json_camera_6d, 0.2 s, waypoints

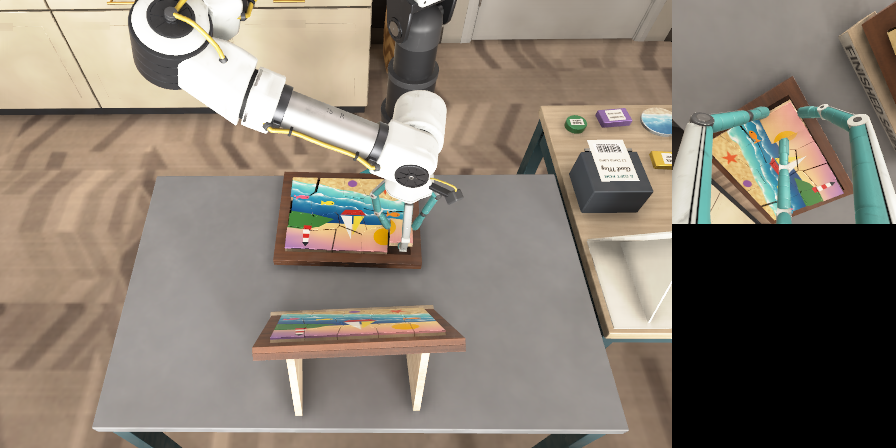R 126 15 1005, 2 56 83, -89 38 -24, 45, tips 0 -29 199, 24 14 199, -26 15 200. Base. Camera 1734, -2 -56 -83
{"arm": {"position": [0.126, 0.015, 1.005], "rotation": [0.450, 0.738, -0.504, -0.893, 0.382, -0.237], "gripper": 0.045, "thumb": [0.000, -0.029, 0.199], "index": [0.024, 0.014, 0.199], "middle": [-0.026, 0.015, 0.200]}, "base": [0.000, 0.000, 0.000]}

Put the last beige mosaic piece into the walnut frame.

{"arm": {"position": [0.126, 0.016, 1.007], "rotation": [0.449, 0.739, -0.502, -0.893, 0.382, -0.237], "gripper": 0.030, "thumb": [0.000, -0.024, 0.198], "index": [0.022, 0.012, 0.199], "middle": [-0.019, 0.008, 0.198]}, "base": [0.000, 0.000, 0.000]}
